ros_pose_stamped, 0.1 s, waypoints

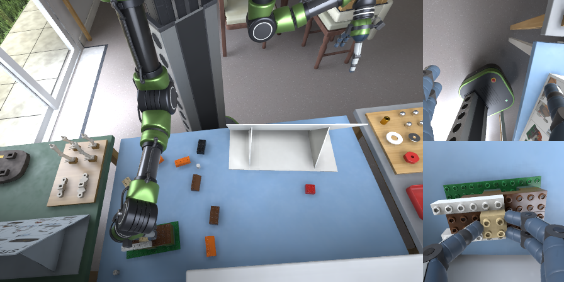R 367 -547 104, 0 0 -100, 47 88 0, 26, tips 0 -21 145, 12 22 145, -12 22 145. L 328 441 217, 0 0 -100, 82 -58 0, 126, tips 0 75 145, 12 -74 147, -12 -74 147. Base. Camera 634 -374 863, -46 24 -86, 60 79 -10
right_pose: {position: {x: 0.3669, y: -0.5467, z: 0.1035}, orientation: {x: 0.243, y: 0.970, z: 0.001, w: 0.001}}
right_gripper: {position: 0.0256}
right_thumb: {thumb_x: 0.0000, thumb_y: -0.0211, thumb_z: 0.1446}
right_index: {index_x: 0.0115, index_y: 0.0216, index_z: 0.1454}
right_middle: {middle_x: -0.0115, middle_y: 0.0216, middle_z: 0.1452}
left_pose: {position: {x: 0.3278, y: 0.4413, z: 0.2169}, orientation: {x: 0.888, y: 0.460, z: 0.000, w: 0.001}}
left_gripper: {position: 0.1261}
left_thumb: {thumb_x: 0.0000, thumb_y: 0.0752, thumb_z: 0.1454}
left_index: {index_x: 0.0115, index_y: -0.0741, index_z: 0.1465}
left_middle: {middle_x: -0.0115, middle_y: -0.0741, middle_z: 0.1465}
base: {forward: 0.0000, left: 0.0000, turn_left: 0.000}

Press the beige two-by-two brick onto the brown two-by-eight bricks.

right_pose: {position: {x: 0.3670, y: -0.5466, z: 0.1029}, orientation: {x: 0.239, y: 0.971, z: 0.002, w: 0.001}}
right_gripper: {position: 0.0119}
right_thumb: {thumb_x: 0.0000, thumb_y: -0.0217, thumb_z: 0.1443}
right_index: {index_x: 0.0115, index_y: 0.0216, index_z: 0.1463}
right_middle: {middle_x: -0.0115, middle_y: 0.0215, middle_z: 0.1461}
left_pose: {position: {x: 0.3282, y: 0.4408, z: 0.2169}, orientation: {x: 0.888, y: 0.460, z: 0.000, w: 0.001}}
base: {forward: 0.0002, left: -0.0002, turn_left: 0.000}
